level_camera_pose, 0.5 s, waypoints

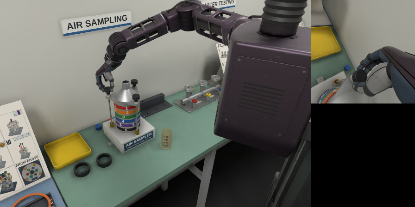R -185 458 814, 16 98 -7, -88 18 43, 21, tips 13 22 104, 20 56 105, 5 56 105, -9 35 48, -18 35 43. Base. Camera 1487, 1 54 84, 100 -1 0
R454614453516598493412518543021t500500500i500500500m500500500r500500500l500500500 B500500500

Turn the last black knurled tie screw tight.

R454615454498598483510517598007t500509498i499497499m500496499r500501499
